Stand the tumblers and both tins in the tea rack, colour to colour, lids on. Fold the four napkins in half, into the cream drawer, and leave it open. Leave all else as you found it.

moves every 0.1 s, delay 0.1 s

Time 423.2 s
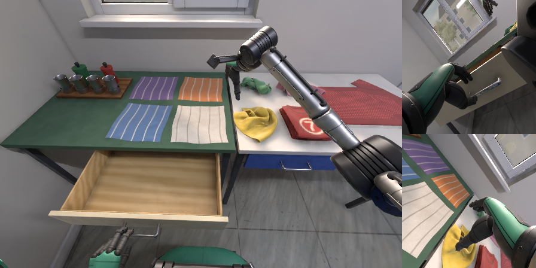C549 R529579377509599513483489598096t515488623i521606624m504606625r487607622l472604602e580566286 L443646268502571570498570429040t515480624i524425625m506426625r490459566l479461560e394565188

R496503492491502507500
R497502494494501504500
R498501497496501502500
R500500499
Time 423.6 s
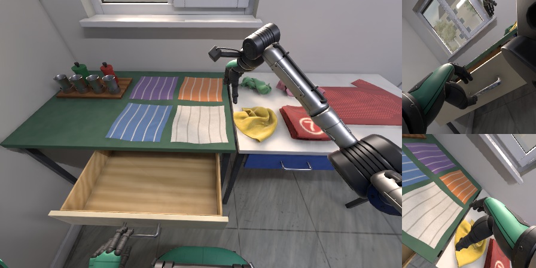C549 R527581373500600500486500599096t515488623i521606624m504606625r487607622l472604602e579566287 L443646268502571570498570429040t515480624i524425625m506426625r490459566l479461560e394565188

hold
hold
hold
L498493500e493495505
L496486501500501499500e485490512
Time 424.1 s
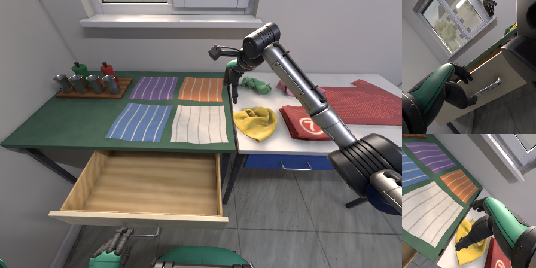C549 R527581373500600500487500599096t515488623i521606624m504606625r487607622l472604602e579566287 L443646268502571570498570429040t515480624i524425625m506426625r490459566l479461560e394565188

L495477503e476483520
L495471505e472480528
L495465509e469477538
L496465515e471479545
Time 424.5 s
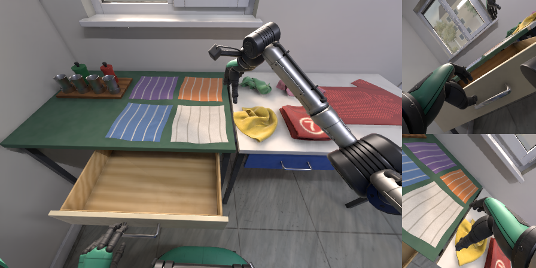C549 R527581373500600500487500599096t515488623i521606624m504606625r487607622l472604602e579566287 L441636269504571570498570429040t515480624i524425625m506426625r490459566l479461560e385559196

L499469526498500500500e476482547
L503475535496500500500e482487548
L504479544494500501500e487488543
L503483549494500501500e492491535
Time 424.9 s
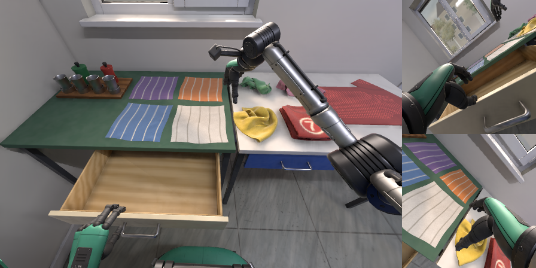C549 R527581373500600500487500599096t515488623i521606624m504606625r487607622l472604602e579566287 L441624280504574567498567426040t515480624i524425625m506426625r490459566l479461560e375551215

L502483550494500500500e495490528
L502483549494500500500
L505482548494500500500
L507483548494500501500
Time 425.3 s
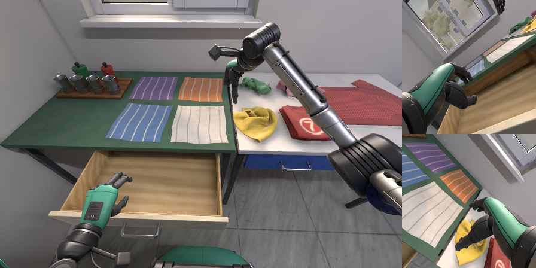C549 R527581373500600500487500599096t515488623i521606624m504606625r487607622l472604602e579566287 L442618300503580560497560420040t515480624i524425625m506426625r490459566l479461560e373547227

L509481549492500501500
L511479549489501501500
L512477549487502500500
L513477548486503500500
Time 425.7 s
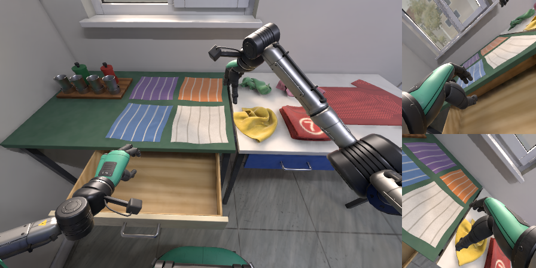C549 R527581373500600500487500599096t515488623i521606624m504606625r487607622l472604602e579566287 L446611319502587549496549413040t515480624i524426625m506426625r490459566l479461560e374554229

L514477548486503500500
L516477547486503500500t500501500i500499500m500499500
L517477546487504501500
L519478544488504501500t500503500i500497500m500497500
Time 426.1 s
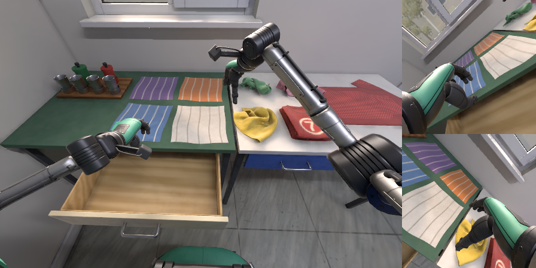C549 R527581373500600500487500599096t515488623i521606624m504606625r487607622l472604602e579566287 L453601340503596529491529405041t515481624i524425625m506425625r490459566l479461560e383570247

L521477542489504501500t500504500m500497500
L522477541490504501500
L521476542491504501500t500504500i500497500m500496500
L520477542491504501500t500502500m500498500
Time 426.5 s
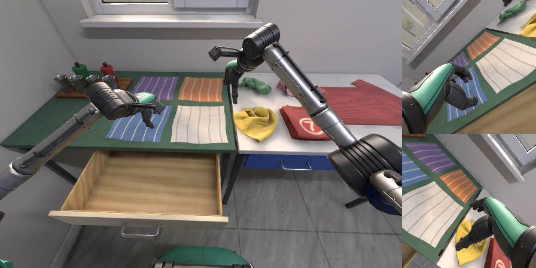C549 R527581373500600500487500599096t515488623i521606624m504606625r487607622l472604602e579566287 L460593354503599516486516402047t515484624i524422625m506422625r490459566l479461560e394575263

L519477539492503501500t500504500i500496500m500496500
L518477535493503501500t500502500i500498500m500498500
L515480529495502501500t500504500i500496500m500496500
L512485523496502501500t500502500i500498500m500498500
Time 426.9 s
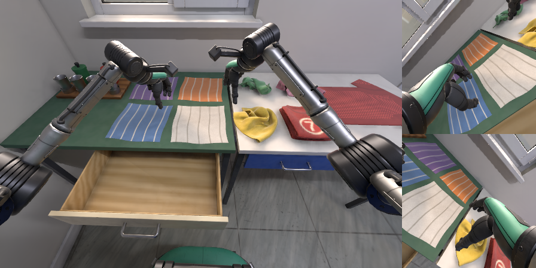C549 R527581373500600500487500599096t515488623i521606624m504606625r487607622l472604602e579566287 L468584369502600504481504402054t515488624i524419625m506418625r490459566l479461560e409571282

L507490516497501500500t500502500i500498500m500498500
L503493511498501500500
L501497506
hold
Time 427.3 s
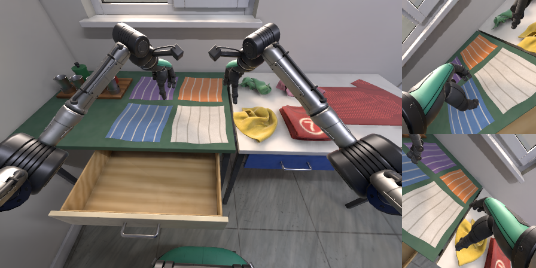C549 R527581373500600500487500599096t515488623i521606624m504606625r487607622l472604602e579566287 L470580375501600499479499402059t515490624i524416625m506416625r490459566l479461560e416566290

hold
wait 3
L499500500
hold
hold
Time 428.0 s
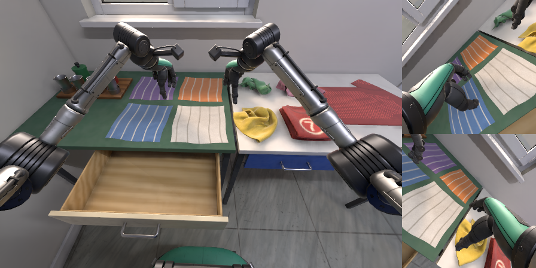C549 R527581373500600500487500599096t515488623i521606624m504606625r487607622l472604602e579566287 L470581375501600500479500402059t515490624i524416625m506416625r490459566l479461560e417566290

hold
Lt500501500i500498500
Lt500506501i499493501m500496500r500500503l500500501
Lt500513501i498489501m499489501r499499525l501503513
Lt500518499i497484499m498483500r496474551l499491537
Lt500515498i498486498m498483500r496448549l493459546
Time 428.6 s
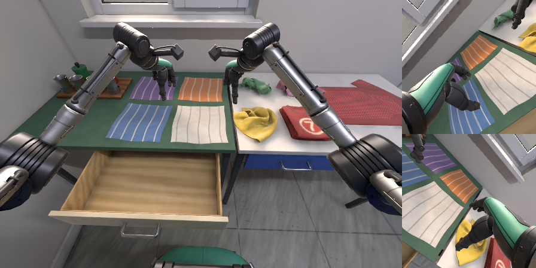C549 R527581373500600500487500599096t515488623i521606624m504606625r487607622l472604602e579566287 L470581375501600500479500402078t515500625i523406626m506408626r490461584l480464570e417566290

Lm499489499r498438525l491438527
Lr501467506l495451504
Lr501484498
Lr501493498l501490495
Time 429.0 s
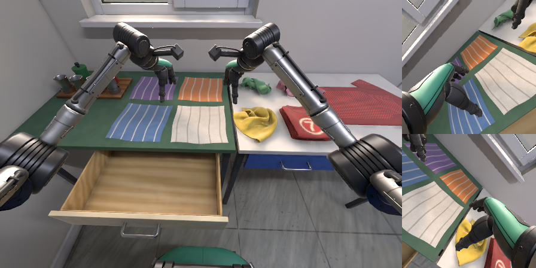C549 R527581373500600500487500599096t515488623i521606624m504606625r487607622l472604602e579566287 L470581375501600500479500402096t515512623i521394624m504394625r487400623l472403606e417566290

R500502500 L500503500
R500508500e498512501 L499509500e500511501
R500517500e496524502 L499518500r500499500e502523502
R499526500e495534503 L500526500499500500500e504533503
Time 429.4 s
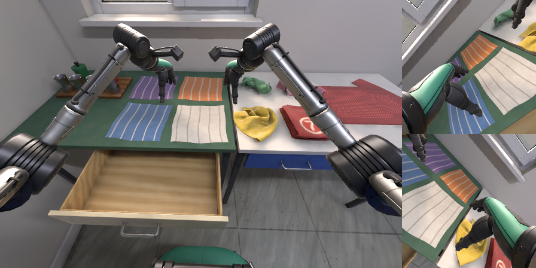C549 R527582373500600500487500599096t515488623i521606624m504606625r487607622l472604602e578565287 L470581375501600500479500402096t515512623i521394624m504394625r488394621l472396602e417565290

R499529501e495536502 L500529501e504534503
R500528501499500500500e496535503 L500528501e503533503
R500524500e497532504 L500524500e502531504
R500521500e499530505 L500520500e502529505
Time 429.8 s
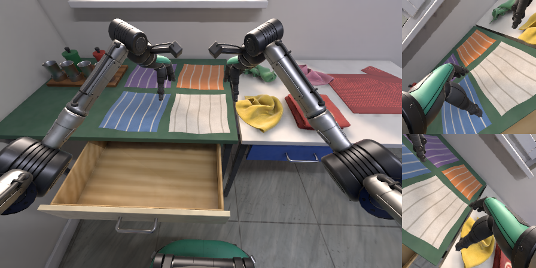C552 R527583368500600498487501599096t515488623i521606624m504606625r487607622l472604602e576570283 L470582370501600499479499402096t515512623i521394624m504394625r488393621l472396602e418570285

R500520500e499530505 L501520500e501529506
R500522500e499532505 L500522500e501530506
R500522499e498533505 L500523499e501531506
R500521500e498532506 L500521499e502531506
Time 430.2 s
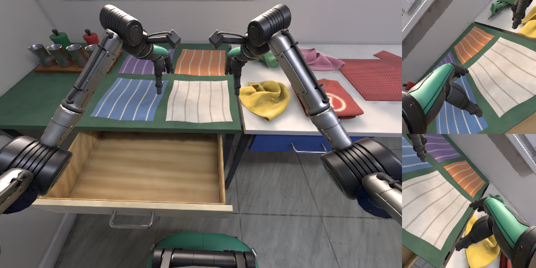C555 R527581364500600499487501599096t515488623i521606624m504606625r487607622l472604602e576570280 L469580366501600499479499402096t515512623i521394624m504394625r488393621l472396602e418569283

R500519500e498531506 L500519499e503531507
R500517499e497531507 L500517500e503530508
R500512499501500500500e496530509 L500513500e503529510
Re495521507 L500504499e504520508
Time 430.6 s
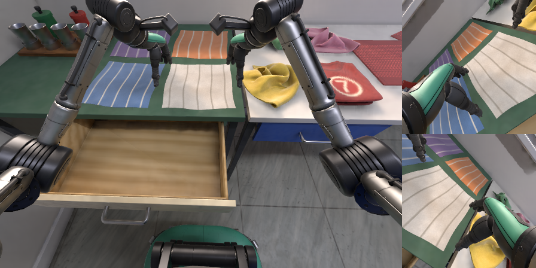C558 R526575357500600499487501599096t515488623i521606624m504606625r487607622l472604602e574572277 L469575359501600499479499402096t515512623i521394624m504394625r488393621l472396602e418571280

R500499499 L500498499
R500495499 L500495499501500500500
R500499498
hold
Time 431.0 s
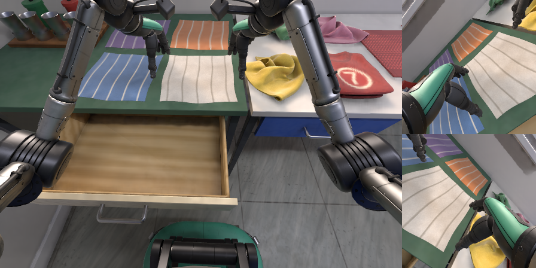C559 R526572356500600500487500599096t515488623i521606624m504606625r487607622l472604602e573572277 L469572358501600500479500402096t515512623i521394624m504394625r488393621l472396602e419571280

hold
hold
Le489491501
Le479482502
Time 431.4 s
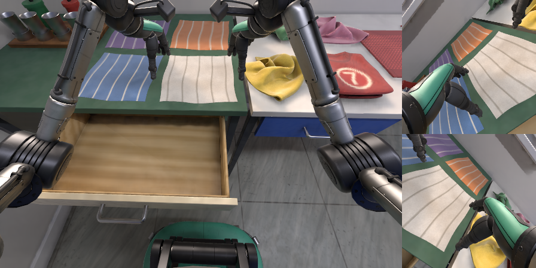C559 R526573356500600500487500599096t515488623i521606624m504606625r487607622l472604602e573572277 L469572358501600500479500402096t515512623i521394624m504394625r488393621l472396602e419571280

Le474476502
Le476476502
Le482481501
hold
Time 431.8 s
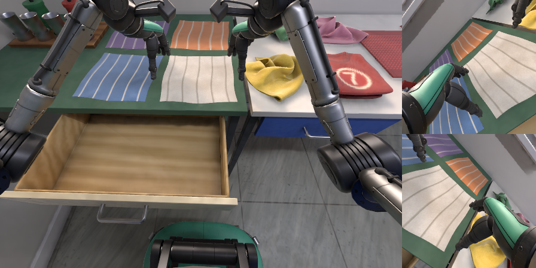C559 R526573356500600500487500599096t515488623i521606624m504606625r487607622l472604602e573572277 L469572358500600500479500402096t515512623i521394624m504394625r488393621l472396602e410563281

hold
hold
Rm500499500 Lm500501500r500501500
R498502503t500503501i500499500r500496500l500498501 L501503502t500499500i500501500r500504500l500502501
R496504507501499500500t500512503i500494502m500497501r500494500l500496502 L501506505t500491502i500504501m500502500r500506500l500504502
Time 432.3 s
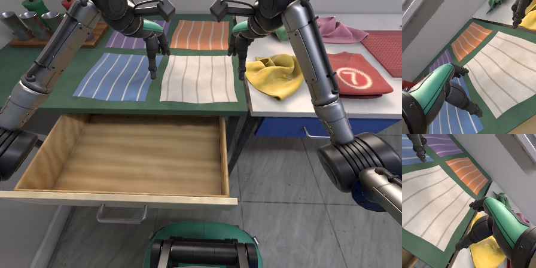C559 R526573357500600500487500599096t515489623i521605624m504606625r487605622l472604603e573572277 L469573358501600500479500402096t515512623i521395624m504394625r488395621l472396603e408561281

R493507511t500504501i500496501m500495500r500496500l500497501 L502508509t500494501i500504501m500502500r500502500l500501500
R491509513501499500500t500505500i500492501m500493500r500494500l500497502 L502508511501500500500t500493501i500508501m500507500r500505500l500503502
R490510513t500507499i500491499m500489499r500490500l500495503 L502509512t500495500m500512500r500505500l500505503
R491510513501499500500t500505500i500495499m500488500r500493500 L501510511501501500500t500493500i500506500m500512500r500509500
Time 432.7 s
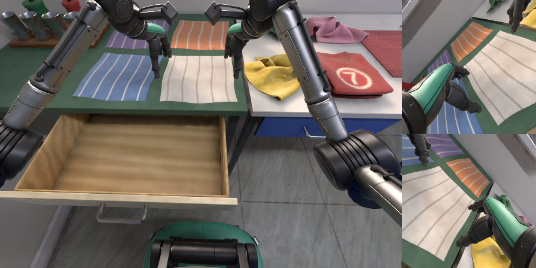C559 R523576361500600500486500599086t515497625i521595627m504599625r488598622l472600605e571571278 L470575362501600500479500402087t515503625i521403626m504400625r488401621l472399604e410561281

R491510512502499500500t500508500i500497498m500488500r500492500l501493503e498496503 L501509511501501500500t500490500i500509500m500512500r500512500l500507503
R490509511t500506500i500494499m500495500r500493500l501490503e502493504 L501509511t500496500i500501500m500501500r500506500l500506502
R492510509t500509500i500491500m500495500r500495500l500490502e501495503 L501511510501500500500t501485500i500507500m500504500r500505500l500507502
R494513507t500503500i500496500m500496500r500495500l500496501 L501513508t500497500i500503500m500505500r500504500l500501500
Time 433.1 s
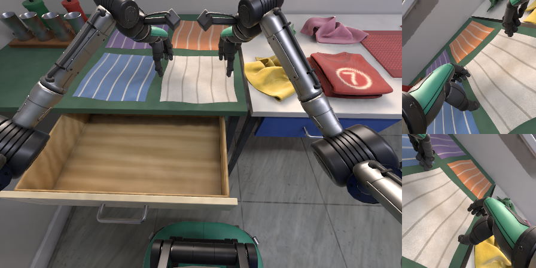C559 R519580366500600502485498599064t515507625i521586625m504586625r488587622l473587609e569569280 L470580367501600501478501402067t515492625i521410626m504411625r488411621l472410608e412562282

R496516504t500503500i500497500r500496500l500498500 L501515505501500500500t500498500i500508500m500505500r500505500l500504501
R498516503t500501500i500499500m500499500 L501516502t500501500i500503500m500504500r499504500l500505501
R499514501t500511499i500493499m500497499 L500514501i500503500
R500510501t500502500i500499500m500499500 L500511501t500492500i500502500m500502500r500501500
